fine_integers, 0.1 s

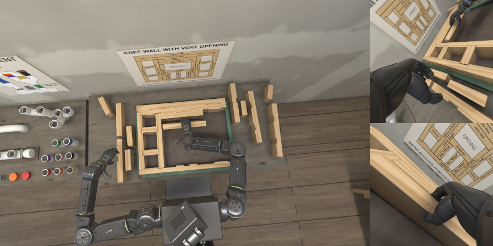R 575 -8 95, 29 2 -96, 96 3 29, 32, tips 11 16 104, 18 60 105, 3 60 105, -11 60 103, -24 60 92. L 384 422 249, 0 -1 -100, -88 48 0, 48, tips 13 -9 104, 18 -70 105, 3 -69 105, -10 -70 102, -23 -72 92. Base. Camera 307 3 1460, 20 -1 -98, -9 -100 0
57502,-840,9508,20370,20989,3184,3188,1145,1585,10419,1757,6030,10533,301,6036,10545,-1078,6027,10251,-2394,5954,9196,38354,42174,24881,15991,-26979,64,4796,1273,-910,10416,1789,-7003,10546,317,-6929,10511,-1028,-6995,10225,-2263,-7152,9194,0,0,0

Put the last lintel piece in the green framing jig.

58077,-705,8471,20354,20977,3211,1714,1446,5285,8920,1740,3992,9887,357,4950,10181,-1033,5511,10137,-2376,5618,9138,38341,42187,24889,15993,-26984,67,4835,1268,-916,10417,1741,-7012,10543,317,-6982,10510,-1024,-7061,10224,-2264,-7149,9195,-15,-13,-2
